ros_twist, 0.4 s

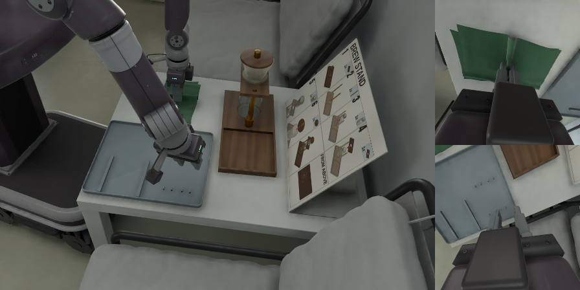R 528 -109 138, 10 39 -92, 99 1 11, 30. L 357 209 24, 0 0 -100, 24 -97 0, 8. Base. Camera 743 -652 844, -18 65 -74, 94 34 6

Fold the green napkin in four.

right_twist: {linear: {x: 0.000, y: 0.000, z: 0.000}, angular: {x: 0.00, y: 0.00, z: 0.00}}
right_gripper: {position: 0.030}
left_twist: {linear: {x: 0.001, y: -0.002, z: 0.066}, angular: {x: 0.00, y: 0.00, z: 0.00}}
left_gripper: {position: 0.007}
cmd_vel: {linear: {x: 0.000, y: 0.000}, angular: {z: 0.000}}
